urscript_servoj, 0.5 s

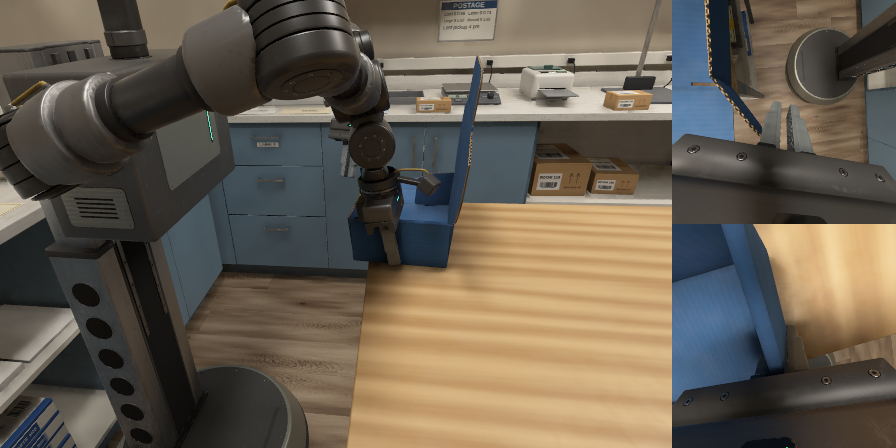R joints 112 8 -115 106 -66 4 13, 517 -76 18, 20 -2 -98, -10 -99 0, 9. L joints 123 49 -125 130 -47 22 -115, 394 219 59, -12 -40 -91, -96 30 0, 9. Torso joints 675. Base. Camera 533 -710 413, -16 87 -46, 99 16 -4
servoj([1.9509, 0.1401, -2.0001, 1.8585, -1.1521, 0.0632, 0.2218]) # right
rq_move(234) # right
servoj([2.1452, 0.8588, -2.1758, 2.2652, -0.8211, 0.3876, -2.0005]) # left
rq_move(234) # left
set_torso([0.675])
set_base([0.000, 0.000, 0.0000])

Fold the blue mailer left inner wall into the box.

servoj([1.9488, 0.1371, -2.0036, 1.8628, -1.1526, 0.0511, 0.2257]) # right
rq_move(239) # right
servoj([2.1185, 0.8441, -2.1790, 2.1814, -0.8235, 0.4029, -2.0290]) # left
rq_move(225) # left
set_base([0.000, 0.000, 0.0001])
